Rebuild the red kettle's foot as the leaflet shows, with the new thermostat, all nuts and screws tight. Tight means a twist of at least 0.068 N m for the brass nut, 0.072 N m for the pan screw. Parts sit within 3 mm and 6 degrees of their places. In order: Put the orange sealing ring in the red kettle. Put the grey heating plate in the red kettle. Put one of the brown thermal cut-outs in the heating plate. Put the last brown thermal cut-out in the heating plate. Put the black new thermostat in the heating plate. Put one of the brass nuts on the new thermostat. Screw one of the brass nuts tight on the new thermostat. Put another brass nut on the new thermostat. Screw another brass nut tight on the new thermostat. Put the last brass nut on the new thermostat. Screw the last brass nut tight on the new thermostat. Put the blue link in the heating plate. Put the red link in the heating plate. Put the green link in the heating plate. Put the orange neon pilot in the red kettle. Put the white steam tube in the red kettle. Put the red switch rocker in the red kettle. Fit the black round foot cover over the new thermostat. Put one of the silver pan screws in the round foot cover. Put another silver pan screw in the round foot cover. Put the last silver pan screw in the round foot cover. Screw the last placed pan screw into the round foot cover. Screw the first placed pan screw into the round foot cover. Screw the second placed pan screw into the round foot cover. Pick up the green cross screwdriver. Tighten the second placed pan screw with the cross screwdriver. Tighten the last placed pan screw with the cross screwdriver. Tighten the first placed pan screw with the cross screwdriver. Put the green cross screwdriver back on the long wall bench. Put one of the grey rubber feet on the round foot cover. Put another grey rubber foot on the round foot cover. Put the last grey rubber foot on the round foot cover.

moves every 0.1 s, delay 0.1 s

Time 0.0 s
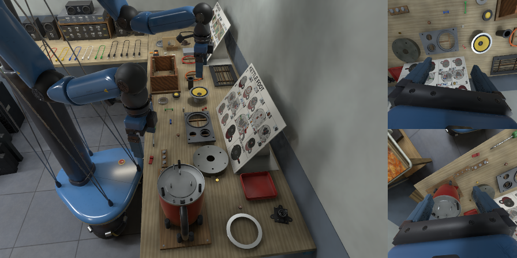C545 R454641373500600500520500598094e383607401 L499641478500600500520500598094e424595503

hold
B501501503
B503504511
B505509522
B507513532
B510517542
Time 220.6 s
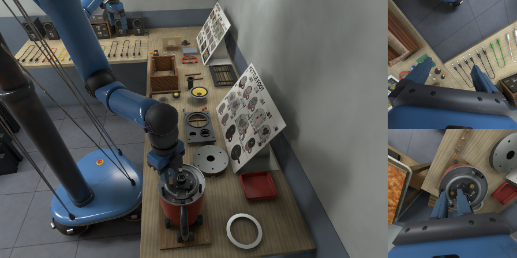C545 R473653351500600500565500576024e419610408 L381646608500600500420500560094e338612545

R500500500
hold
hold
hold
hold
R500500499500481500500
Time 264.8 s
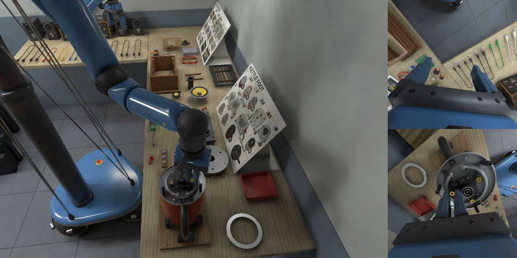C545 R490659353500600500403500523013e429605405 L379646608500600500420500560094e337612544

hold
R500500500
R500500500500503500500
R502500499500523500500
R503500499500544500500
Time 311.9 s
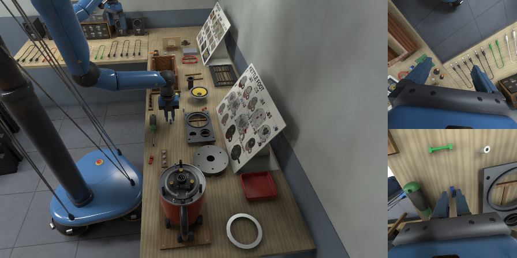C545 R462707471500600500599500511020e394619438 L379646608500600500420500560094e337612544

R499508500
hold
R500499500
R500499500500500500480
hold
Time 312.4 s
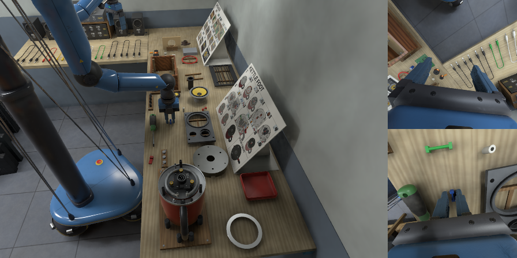C545 R461710471500600500599500511020e396619439 L379646608500600500420500560094e337612544

hold
hold
R500500499
hold
hold
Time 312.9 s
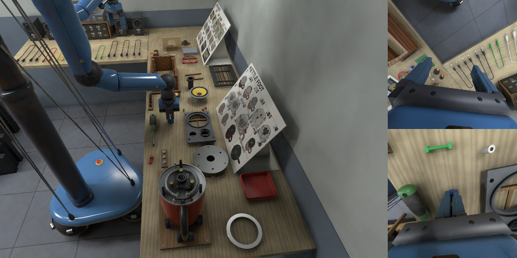C545 R462710471500600500599500511009e396619439 L379646608500600500420500560094e337612544

hold
R501483495
R503465487
R504461475500501500500
R506464465
R507467460
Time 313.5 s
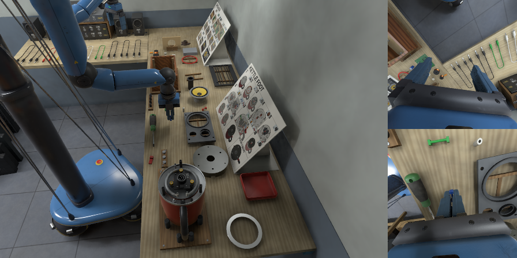C545 R463698465500600500599500510009e391619436 L379646608500600500420500560094e337612544

R508469457
R509473455
R509476453
R510477452
R510477452
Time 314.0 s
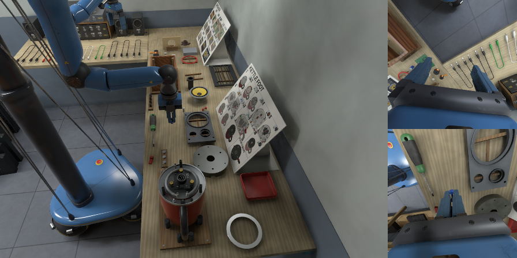C545 R467682442500600501599500510009e387619437 L379646608500600500420500560094e337612544

R509476452499501500500
R509476452
R510477452
R510477452
R509476452
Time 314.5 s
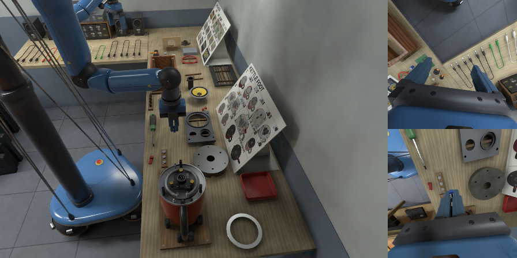C545 R472669416500600501600500509009e395619436 L379646608500600500420500560094e337612544

R509476451
R509477451
R509477452
R509480452
R510484451
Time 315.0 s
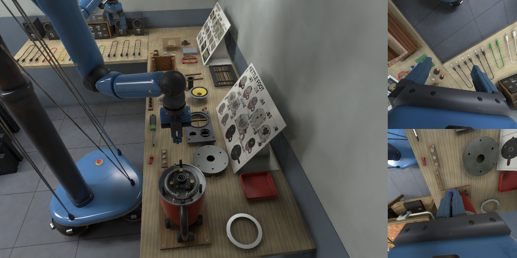C545 R477656389500600501600500509009e409617427 L379646608500600500420500560094e337612544

R510490450499501500500
R510496449
R510499448
R510501449
R509505453
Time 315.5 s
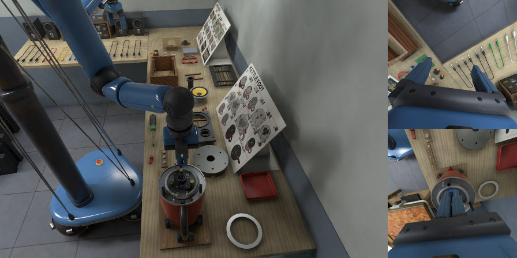C545 R483651361500600500600500509009e423610411 L379646608500600500420500560094e337612544

R508508460
R505506477
R502502493
R500500501500501500500
hold
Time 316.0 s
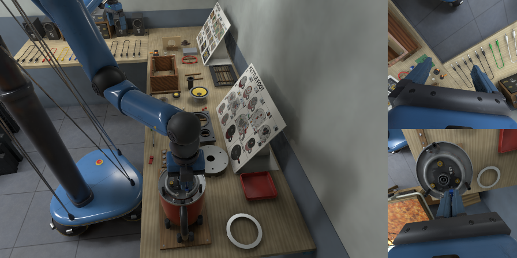C545 R486654344500600500600500509009e429603400 L379646607500600500420500560094e337612544

R500500501500500500500
hold
R500502500
R500504500500499500500
R500505501
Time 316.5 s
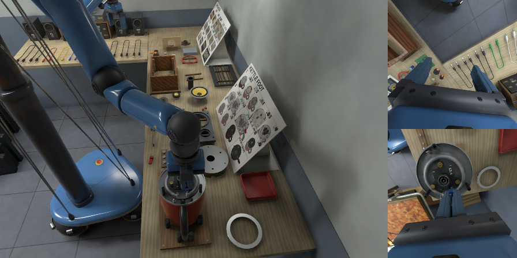C545 R486654345500600500600500508009e429603400 L379646608500600500420500560094e337612544

R500505501
R500505500
R500505500
R499505500
R499505500
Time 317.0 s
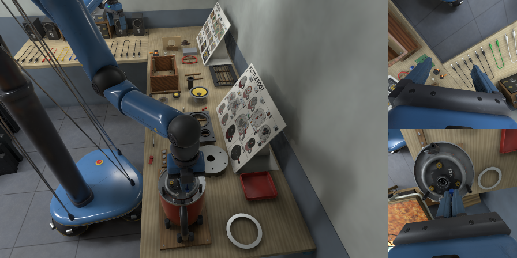C545 R486657345500600500600500509009e429603401 L379646608500600500420500560094e337612544

R500505500
R500504500
R500503500
hold
hold
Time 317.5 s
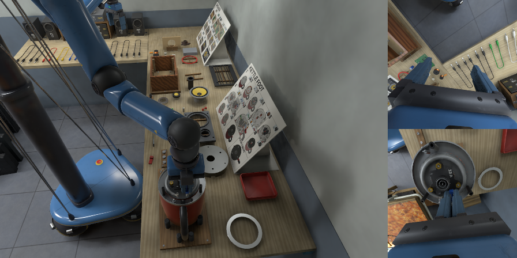C545 R486659345500600500600500509009e429603401 L379646608500600500420500560094e337612544

R500502500
R500501500500500500514
R500501500500500500504
R500499500
R500489500
R500480500
R499484500
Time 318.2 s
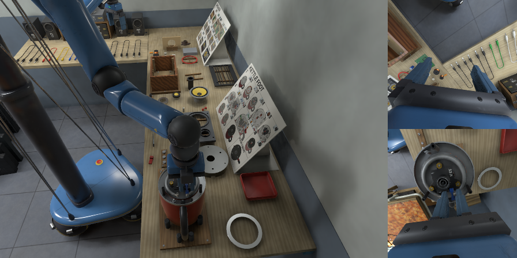C545 R486656345500600500600500509014e429603401 L379646608500600500420500560094e337612544

hold
hold
hold
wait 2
R499496521500491500500
R498492543500481500500
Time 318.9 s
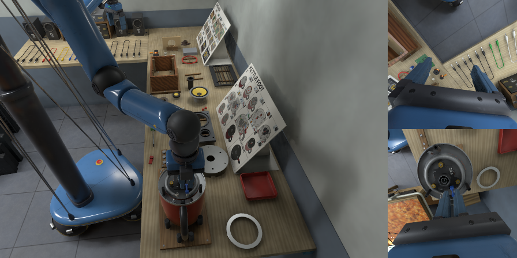C545 R486653345500600500600500509013e429603401 L379646608500600500420500560094e337612544

R497494551500478500500
R497498552500477500500
R497500552500477500500
R497501551501478500500
R497506549501478500500
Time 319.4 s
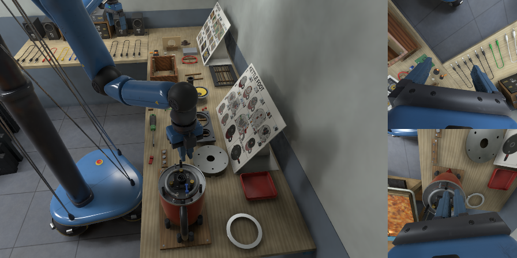C545 R485651371500600499588500547013e421612416 L379646608500600500420500560094e337612544

R497513547500478501500
R497519546500479501500
R497521546501480500500
R498523546501480500500
R498523545501480500500
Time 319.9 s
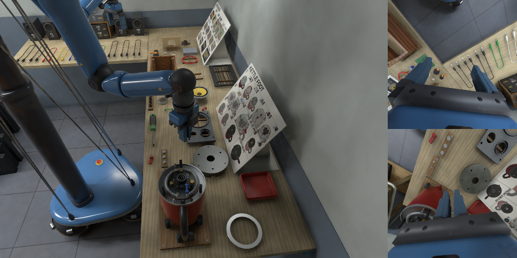C545 R483659398500600500562500578013e411617428 L379646608500600500420500560094e337612544

R497523544501481500500
R497524544500481500500
R498524544500480499500
R498523545501480499500
R497523545501480500500
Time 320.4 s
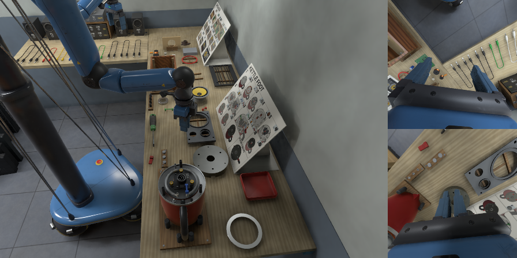C545 R482672422500600499528501596013e403619435 L379646608500600500420500560094e337612544

R497523545500480500500
R498523544501480500500
R498521541501482500500
R499512525501489500500
R500503508
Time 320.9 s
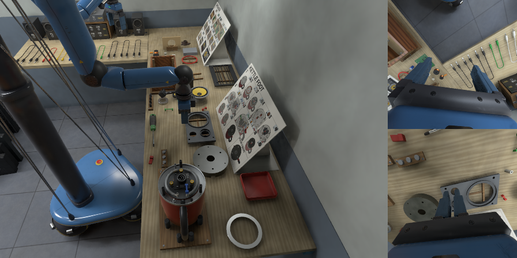C545 R481685447500600499491501600013e402619438 L379646608500600500420500560094e337612544

hold
hold
R500500499500500499500
R500500500
B501500500
